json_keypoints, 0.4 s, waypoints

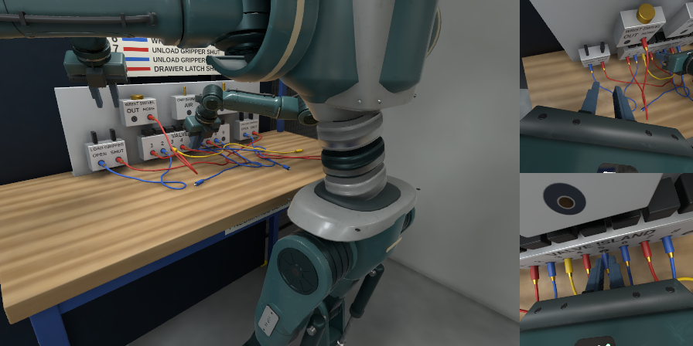R 579 3 50, 56 0 -83, 0 -100 0, 11. L 487 286 230, 50 -23 -83, -43 -90 -1, 26. Base. Camera -289 499 345, 68 -63 -38, -67 -74 3
{"right": {"points": [511.4, 3.0, 149.1, 579.1, 18.7, 50.1, 579.2, -12.0, 50.1]}, "left": {"points": [426.9, 313.3, 330.0, 477.2, 265.0, 229.8, 496.8, 306.3, 230.1]}, "base": [0.0, 0.0, 0.000]}

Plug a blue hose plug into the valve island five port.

{"right": {"points": [527.1, -0.1, 149.4, 597.2, 10.3, 52.0, 597.3, -9.7, 52.0]}, "left": {"points": [427.9, 313.1, 329.2, 478.0, 264.7, 228.9, 497.6, 306.1, 229.2]}, "base": [-0.1, 0.0, 0.000]}
